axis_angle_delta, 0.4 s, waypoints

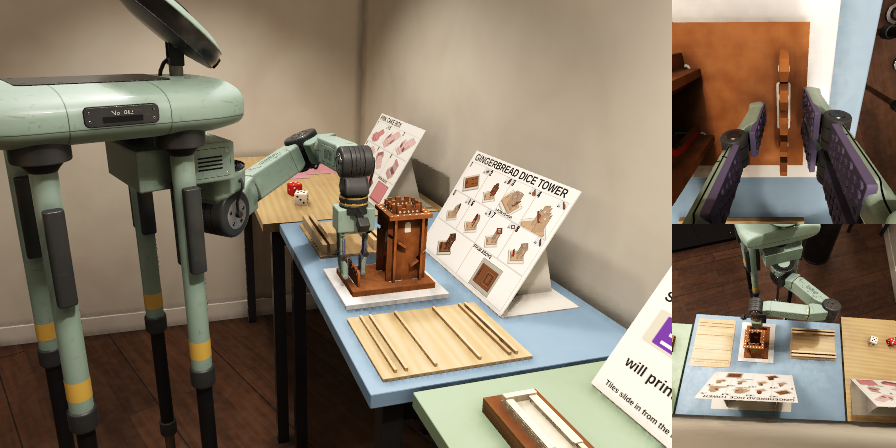R 447 -219 915, 0 -1 -100, -92 39 0, 30. Base. Camera -288 -1116 1418, 57 75 -32, 80 -61 1

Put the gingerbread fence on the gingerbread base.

position: -0.2 0.1 1.2; gripper: 3.9
base: 0.0 0.0 0.0
